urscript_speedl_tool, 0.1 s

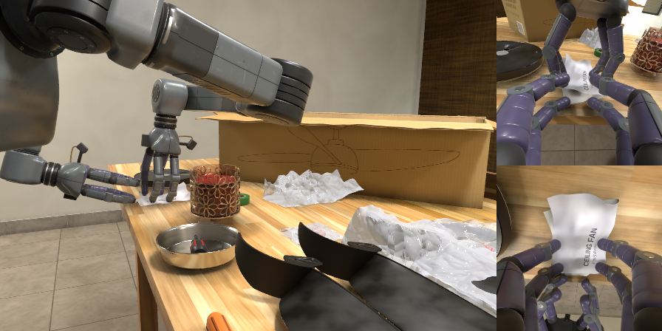R -247 274 1075, -14 99 -5, 49 2 -87, 57, tips 22 -37 176, 22 38 175, -22 37 176, -22 -37 176. L -313 262 1055, 92 28 29, 33 -11 -94, 30, tips 22 25 176, 22 -24 176, -22 -24 176, -22 24 176. Camera 296, 0 18 98, 100 0 0

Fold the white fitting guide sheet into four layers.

speedl(in_tool([0.000, 0.000, 0.000, 0.00, 0.00, 0.00]), a=5) # right
rq_move(129) # right
set_thumb([0.000, 0.000, 0.000]) # right
set_index([0.000, 0.000, 0.000]) # right
set_middle([0.000, 0.000, 0.000]) # right
set_ring([0.000, 0.000, 0.000]) # right
speedl(in_tool([0.000, 0.000, 0.000, 0.00, 0.00, 0.00]), a=5) # left
rq_move(205) # left
set_thumb([0.000, 0.000, 0.000]) # left
set_index([0.000, 0.000, 0.000]) # left
set_middle([0.000, 0.000, 0.000]) # left
set_ring([0.000, 0.000, 0.000]) # left
